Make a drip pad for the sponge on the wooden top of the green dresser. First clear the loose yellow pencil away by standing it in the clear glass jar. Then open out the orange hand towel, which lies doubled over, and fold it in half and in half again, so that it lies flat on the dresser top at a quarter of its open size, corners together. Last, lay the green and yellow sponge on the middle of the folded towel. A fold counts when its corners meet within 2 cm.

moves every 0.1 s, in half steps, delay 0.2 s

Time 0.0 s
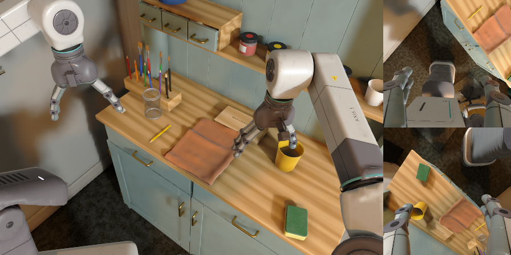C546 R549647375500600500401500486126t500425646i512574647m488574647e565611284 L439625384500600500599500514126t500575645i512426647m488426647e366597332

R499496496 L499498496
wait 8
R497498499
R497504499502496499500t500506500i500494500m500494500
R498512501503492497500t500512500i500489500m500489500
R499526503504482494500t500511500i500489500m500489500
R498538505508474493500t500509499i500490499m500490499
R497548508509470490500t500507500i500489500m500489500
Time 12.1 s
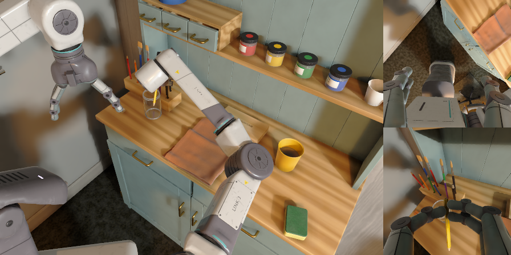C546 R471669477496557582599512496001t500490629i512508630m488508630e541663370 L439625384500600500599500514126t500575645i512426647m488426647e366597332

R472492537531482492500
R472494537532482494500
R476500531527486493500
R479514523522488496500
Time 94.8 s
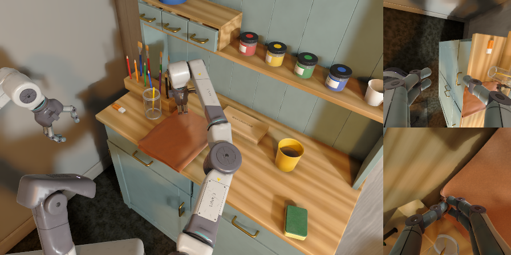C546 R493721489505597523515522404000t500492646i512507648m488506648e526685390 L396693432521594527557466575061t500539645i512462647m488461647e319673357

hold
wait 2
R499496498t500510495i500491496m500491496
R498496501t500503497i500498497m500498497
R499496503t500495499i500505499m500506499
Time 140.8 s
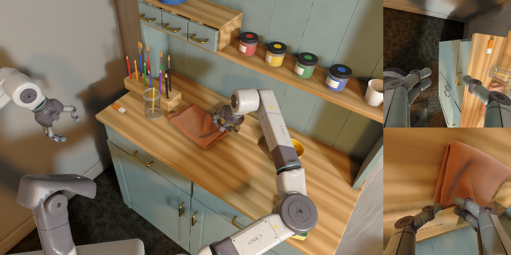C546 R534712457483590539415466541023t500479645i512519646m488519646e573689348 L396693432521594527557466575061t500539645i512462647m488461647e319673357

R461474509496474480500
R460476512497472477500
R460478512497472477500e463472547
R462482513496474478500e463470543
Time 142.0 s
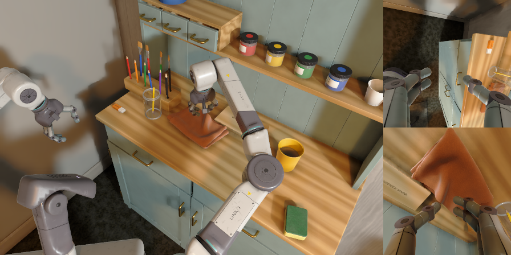C546 R513704470508596528402513483022t500479645i512519646m488519646e550675373 L396693432521594527557466575061t500539645i512462647m488461647e319673357

R470500527498472479500
R472500526498474479500
R471500525498476479500
R476498520497480482500
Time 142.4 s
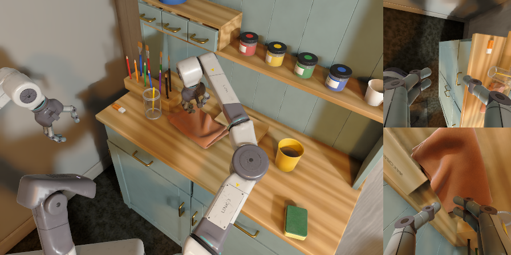C546 R507705477517594529411527463022t500479645i512519646m488519646e541672379 L396693432521594527557466575061t500539645i512462647m488461647e319673357

R482496514499484487500
R490496506500490494500
hold
hold
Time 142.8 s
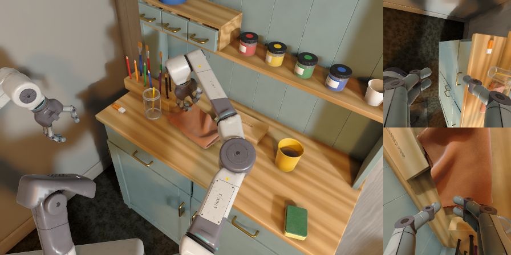C546 R503705481522593530420535452022t500479645i512519646m488519646e535671382 L396693432521594527557466575061t500539645i512462647m488461647e319673357

hold
R501498497499496498500t500494500i500506500m500507500
R502498495499492496500t500488500i500512500m500512500
R503496492496484495500t500484500i500516500m500517500
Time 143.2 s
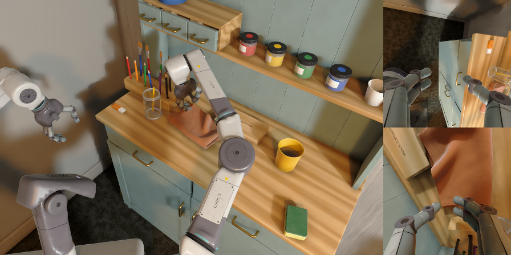C546 R503705481523593530421535451024t500478645i512520646m488520646e535671382 L396693432521594527557465575061t500539645i512462647m488461647e319673357

R507494491493478494500t500482500i500518500m500518500
R507496491491472493500t500482500i500519500m500519500
R508496488490468491500t500487500m500514500
R508496488490468491500
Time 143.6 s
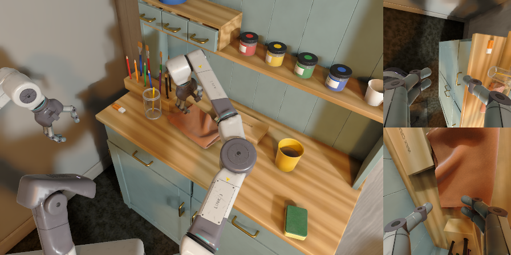C546 R504705480522593529429536440059t500461645i512537647m488537647e536671382 L396693432521594527557465575061t500539645i512462647m488461647e319673357

R508496488490468491500
R508498488490468491500
R508498488490468491500
R509496490490468491500
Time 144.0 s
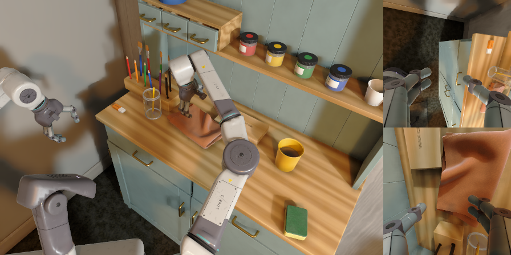C546 R506705478522594527451534420080t500451645i512548647m488548647e538671380 L396693432521594527557466575061t500539645i512462647m488461647e319673357

R509496490490468491500
R510496487489468489500
R510496487489468489500e495496504
R509496490490468491500e494496502
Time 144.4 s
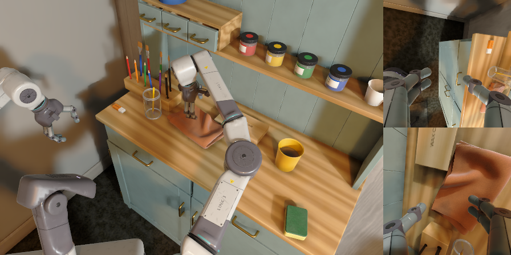C546 R509705476522594525474530408080t500451645i512548647m488548646e539672380 L396693432521594527557466575061t500539645i512462647m488461647e319673357

R509496490490468491500
R509498490490468491500
R510502494490468491500
R511504496488468492500
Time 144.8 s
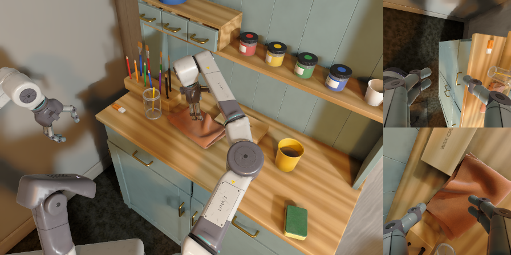C546 R510705474523595523496525403080t500451645i512548647m488548646e540671379 L396693432521594527557465575061t500539645i512462647m488461647e319673357

R512502497488468492500
R511502496490468491500
R511502496492468490500
R511502496490468491500
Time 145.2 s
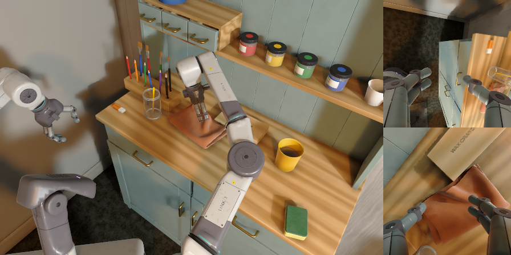C546 R513706474523595521521516404080t500451645i512548647m488548646e541671379 L396693432521594527557466575061t500539645i512462647m488461647e319673357

R512504497490468491500
R512504497490468491500
R512504497490468491500
R509502496490470491500
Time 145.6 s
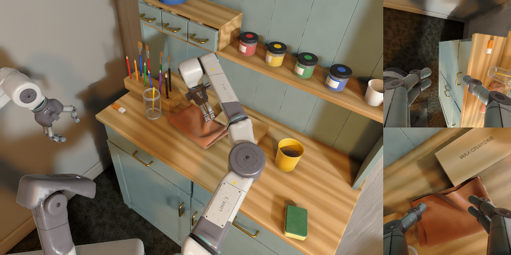C546 R516708474525595519548505412080t500451645i512548647m488548646e542672378 L396693432521594527557466575061t500539645i512462647m488461647e319673357

R509502496493474492500
R505500496496482495500
R503498497497490497500
hold
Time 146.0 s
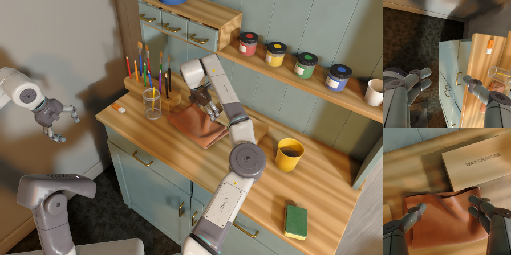C546 R518709474526595519563498422080t500451645i512548647m488548646e542672378 L396693432521594527557466575061t500539645i512462647m488461647e319673357

hold
R501504497
R504514499500498500500
R506526500
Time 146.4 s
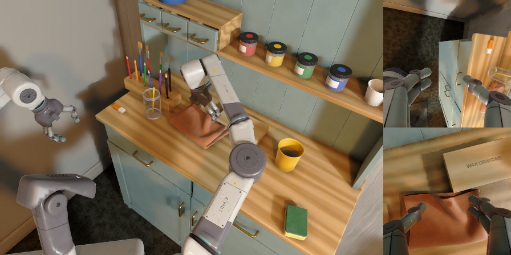C546 R519710474527595518565496424080t500451645i512548647m488548646e542672378 L396693432521594527557465575061t500539645i512462647m488461647e319673357

R507536501
R504536500
R504528499502500499500
R501516497
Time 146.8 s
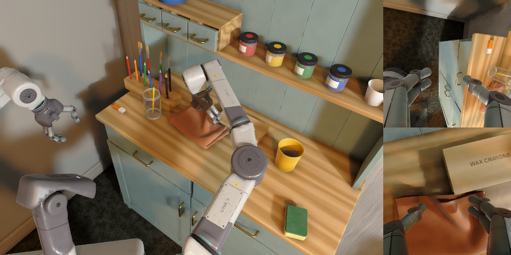C546 R520716474527595518566496425080t500451645i512548647m488548646e543675378 L396693432521594527557466575061t500539645i512462647m488461647e319673357

R499506498
hold
hold
hold
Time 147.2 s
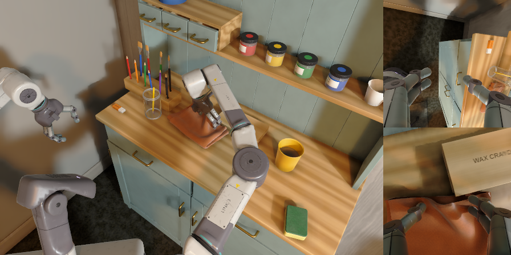C546 R520720474527594519566496425080t500451645i512548647m488548646e545677378 L396693432521594527557465575061t500539645i512462647m488461647e319673357

R499500496501500502500t500499500
R500502496503500503500
R500500496
hold
hold
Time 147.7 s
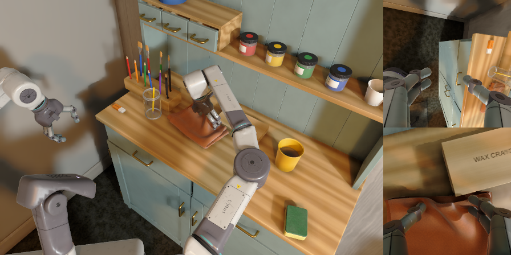C546 R520721474526595520566498425080t500450645i512548647m488548646e546677377 L396693432521594527557466575061t500539645i512462647m488461647e319673357

hold
R497500499503498503500t500494500i500506500m500507500
R496502500504498505500t500487500i500511500m500514500
R496500501503498503500t500485499m500516500
R494500502t500487499i500507500m500514500
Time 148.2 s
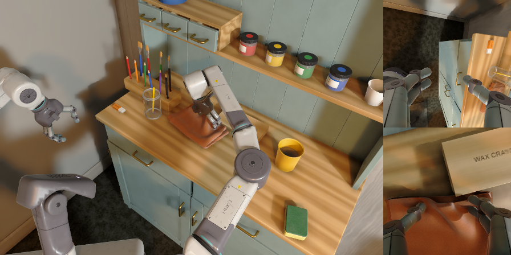C546 R520721474525595521566499425082t500450645i512549647m488549646e546677377 L396693432521594527557466575061t500539645i512462647m488461647e319673357

R495502504m500511499
R497502503t500495499
R496500501m500506498
R496500501t500499499
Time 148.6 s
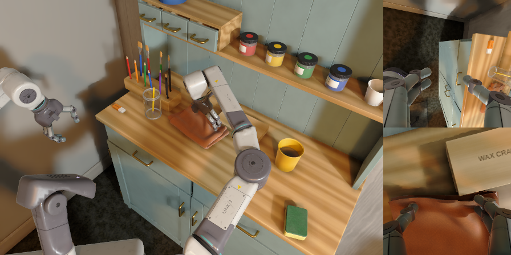C546 R519721476524595522567501425110t500434645i512560647m488562647e546678377 L395693432521594527557465575061t500539645i512462647m488461647e319673357

Rt500507501i500498500m500501500
Rt500513502i500495501m500495502
Rt500516502i500493501m500491502
hold
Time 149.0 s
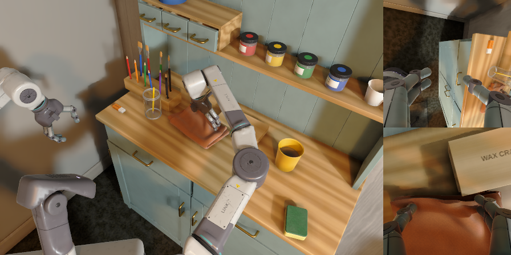C546 R518721476524595522567501425111t500434644i512560647m488565646e545678378 L396693432521594527557466575061t500539645i512462647m488461647e319673357

hold
hold
hold
Rt500501500
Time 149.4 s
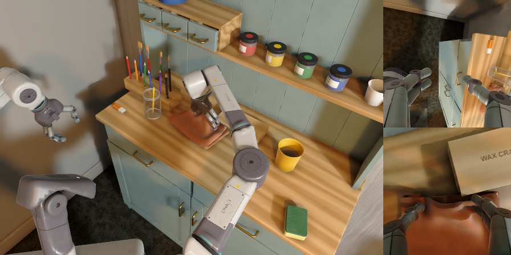C546 R518721476524595522567501425091t500449646i512554648m488561647e545678378 L396693432521594527557465574061t500539645i512462647m488461647e319673357

R499498498t500499499m500496500
R497490499t500498499i500500499
R494476502t500498500m500497500
R485456506e469478515
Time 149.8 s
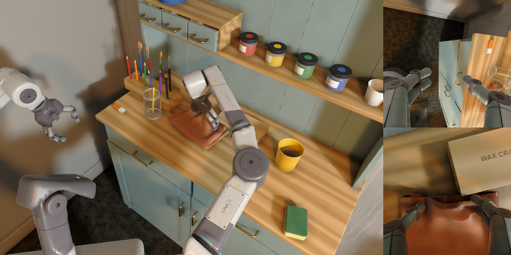C546 R518721476524595522567501425091t500449646i512553648m488560647e545678378 L396693432521594527557466575061t500539645i512462647m488461647e319673357

R478444509e458472519
R478450509t500492500i500506500m500501500e459484521
R483466507
R492486501
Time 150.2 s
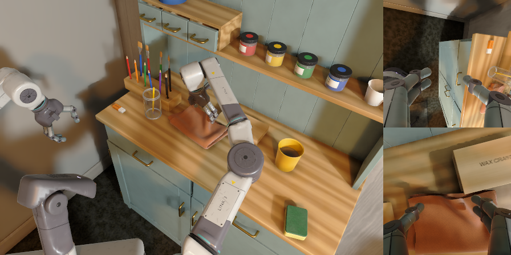C546 R515712478523595522567501425092t500447646i512553647m488558647e541673379 L396693432521594527557466575061t500539645i512462647m488461647e319674357

R497494499m500501500
hold
R499496496
hold
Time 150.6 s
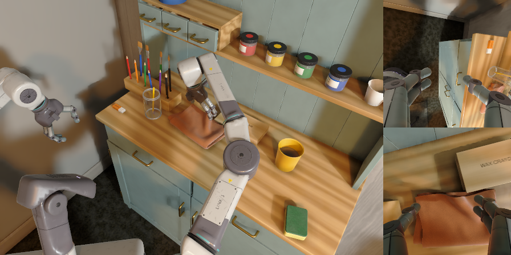C546 R514710479523595522567501425102t500439646i512559647m488559647e538672381 L396693432521594527557466575061t500539645i512462647m488461647e319673357

R499494496
hold
R499494498
R499494498
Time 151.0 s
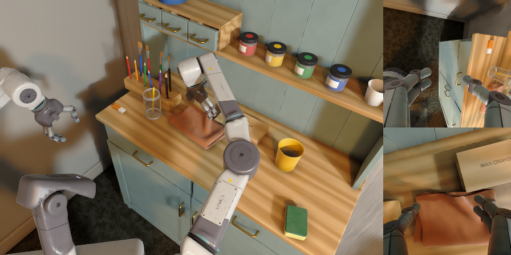C546 R514709479523595523567501425102t500439646i512559647m488559647e538672380 L396693432521594527557465575061t500539645i512462647m488461647e319673357

hold
R499496496
hold
Rt500502500i500499500
Rt500508500i500494500m500494500
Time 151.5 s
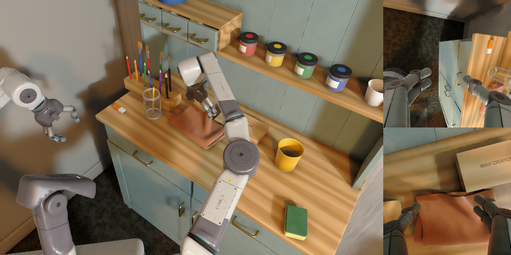C546 R514709479523595523567501425102t500439646i512559647m488559647e538672381 L396693432521594527557466575061t500539645i512462647m488461647e319673357

Rt500513500i500489500m500489500
Ri500489500m500489500
Ri500489500m500489500
Rt500503500i500489500m500489500
Rt500504500i500488500m500488500
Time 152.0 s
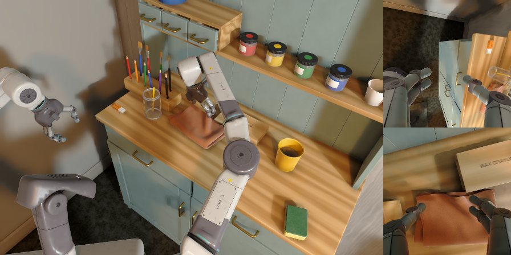C546 R514709479523595523567501425078t500452646i512547647m488547647e538672380 L396693432521594527557466575061t500539645i512462647m488461647e319673357

Rt500506500i500488500m500488500
Rt500508500i500488500m500488500
Rt500508500i500488500m500488500
Rt500511500i500495500m500495500
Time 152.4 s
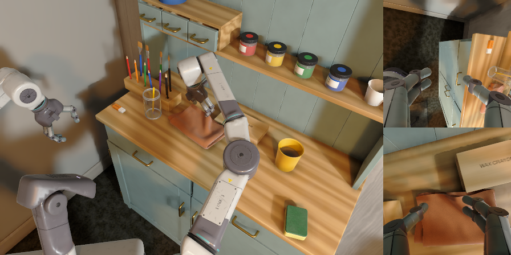C546 R514709479523595523567501425062t500456646i512535647m488535647e538672380 L396693432521594527557466575061t500539645i512462647m488461647e319673357

Rt500512500i500494500m500494500
Rt500512500i500497500
Rt500503499i500495499m500495499
Rt500501500i500499500m500499500
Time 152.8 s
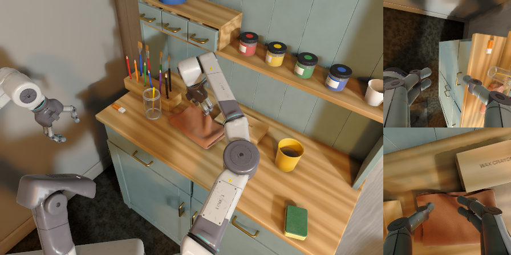C546 R514709479523595523567501425040t500469646i512526647m488526647e538672380 L396693432521594527557466575061t500539645i512462647m488461647e319673357

R497498497t500502500
hold
R495498498
hold
R495498498
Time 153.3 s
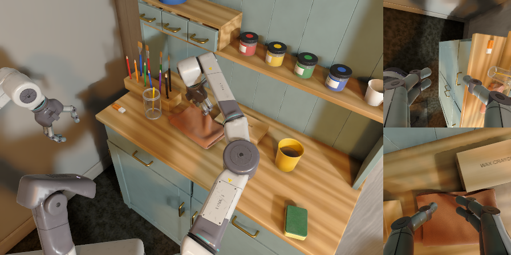C546 R513709479523595523567501425033t500474646i512524647m488524647e538672381 L396693432521594527557466575061t500539645i512462647m488461647e319673357

R495498498
R495498498
R495498498
hold
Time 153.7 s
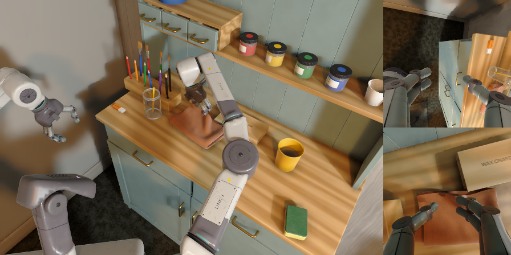C546 R513709479523595523567501425033t500474646i512524647m488524647e537672381 L396693432521594527557466575061t500539645i512462647m488461647e319673357

R497498499
R496498500
R495498498
R495498498
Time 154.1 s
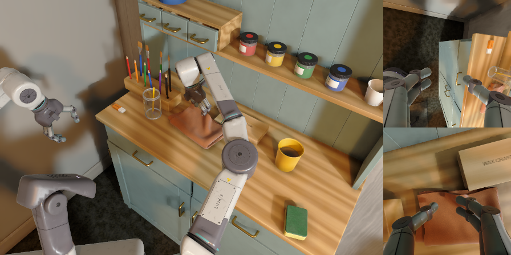C546 R512710480523595523567501425032t500474646i512524647m488524647e537672381 L396693432521594527557466575061t500539645i512462647m488461647e319673357

R497498497
R497502499497502497500
R500506500496502495500
R499512503493502494500
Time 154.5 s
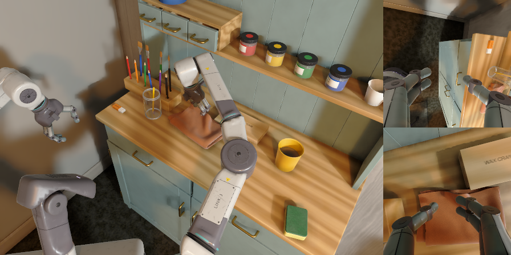C546 R511710480523595522567501425032t500474646i512524647m488524647e536672382 L396693432521594527557466575061t500539645i512462647m488461647e319673357

R501516504493502492500
R501518504492502490500
R503518503492502490500
R503516503493502492500
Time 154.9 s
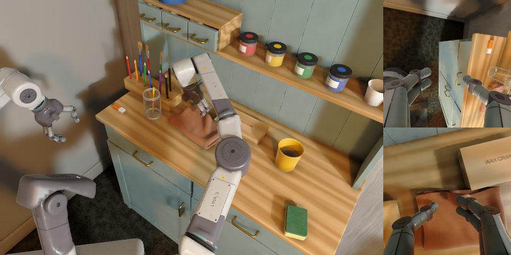C546 R511714481529594517565494424032t500474646i512524647m488524647e531673385 L396693432521594527557466575061t500539645i512462647m488461647e319673357

R501516502495502493500
R499514498495502493500
R499512496495502493500
R499508496496502495500
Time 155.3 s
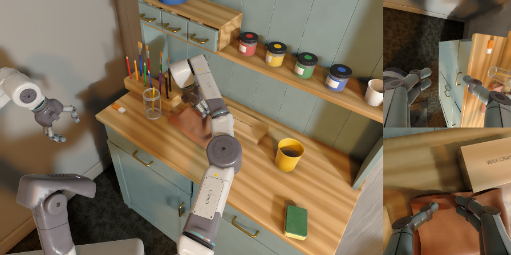C546 R512718482534593512563486424032t500474646i512524647m488524647e526674387 L396693432521594527557466575061t500539645i512462647m488461647e319673357

hold
R501500497
hold
Rt500501500
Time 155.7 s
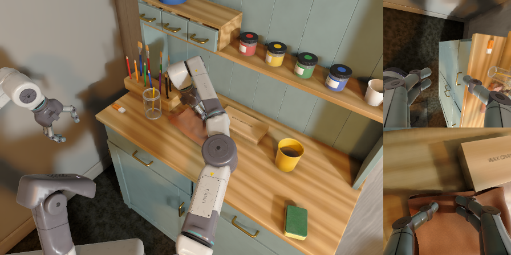C546 R512720482537593509562483424032t500475646i512524647m488524647e524675388 L396693432521594527557465575061t500539645i512462647m488461647e319673357

Rt500501499
Rt500500499
R502498495t500493500i500506500m500506500
R503498492500498500500t500486500i500512500m500511500
R505498491t500478500i500516500m500518500
R505498491t500473498i500518499m500521499
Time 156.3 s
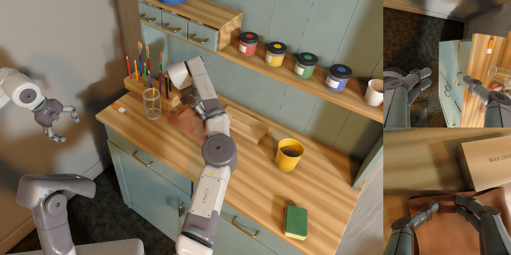C546 R512720482537593509562483424037t500473645i512527647m488527647e525675388 L395693432521594527557466575061t500539645i512462647m488461647e319673357

R503500492501500502500t500469497i500519500m500520500 L499498498
R503500492t500468496i500519500m500518500
R503500492t500473495i500514500m500512500
R503500492500498500500t500482496
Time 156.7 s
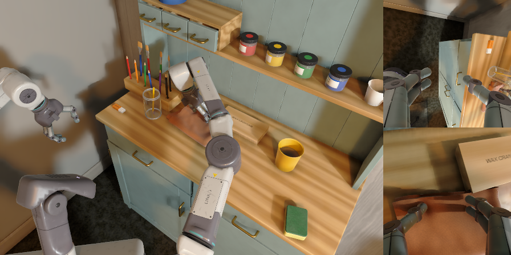C546 R513720481536593510563483424080t500449644i512545647m488547647e527675387 L396693432521594527557465575061t500539645i512462647m488461647e319673357

R503500492501498502500t500491498
R503498492503500501500t500499500
R503498492503500501500t500503502
R503498492501498502500t500507503
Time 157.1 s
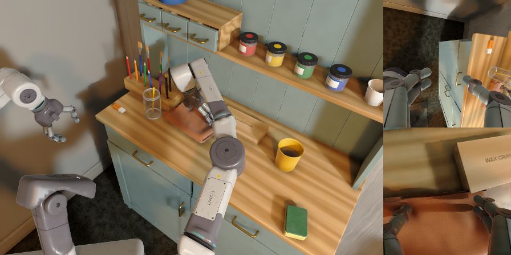C546 R514720480534593511564486424118t500423640i512558647m488558647e531675385 L396693432521594527557466575061t500539645i512462647m488461647e319673357

R505498491501498502500t500511505i500499500m500499500
R505498491t500517505i500496500m500496500
R505500491500500500500t500519505i500494501m500494501
R505500491501500502500t500516503i500494501m500494501
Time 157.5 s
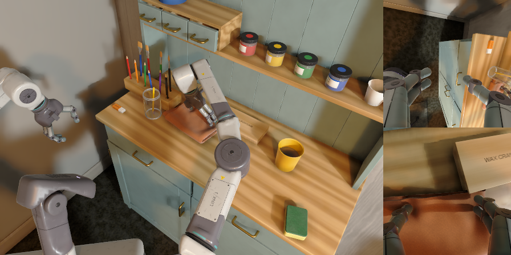C546 R515720479533594513565488425114t500427642i512558647m488558647e533675384 L395693432521594527557465575061t500539645i512462647m488461647e319673357

R505500491
R505500491500498500500t500506500
R505500491t500502500
R505500491500500500500i500500499m500500499
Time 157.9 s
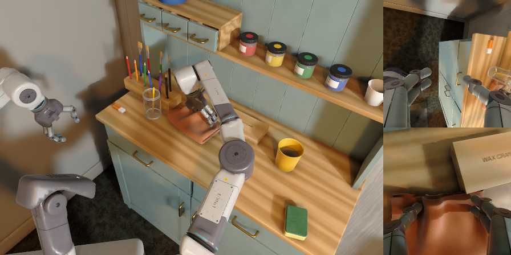C546 R516720478531594515565490425091t500444647i512552648m488552648e537675382 L396693432521594527557465575061t500539645i512462647m488461647e319673357

R503500492500500500500m500500499
R505500491t500502499i500500499m500500499
R506498493500500500500i500499500m500499500
R506498493t500503500
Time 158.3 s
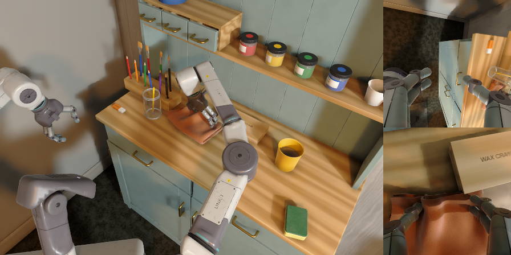C546 R517720477531594516566491425091t500443646i512552647m488551647e539675381 L396693432521594527557465575061t500539645i512462647m488461647e319673357

R505498491500500500500i500498500m500499500
R505498491500498500500
hold
R500498496500500500500
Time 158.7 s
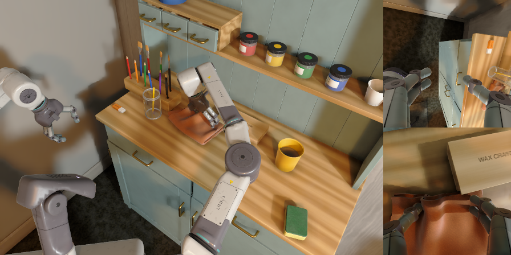C546 R518720476530594516566491425089t500444646i512551647m488550647e540676380 L396693432521594527557466575061t500539645i512462647m488461647e319673357

hold
Rt500502500
hold
R500498496501498502500
R500496496504498505500t500502500m500499500
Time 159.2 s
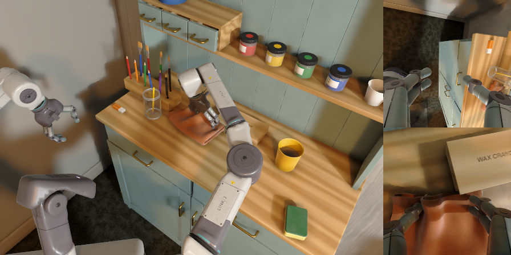C546 R518720475530594517566492425088t500445646i512550647m488550647e541676380 L396693432521594527557465575061t500539645i512462647m488461647e319673357

R500494496509496512500
R501490493516492519500i500499500
R503488490520490522500
R502486488520490524500t500501500
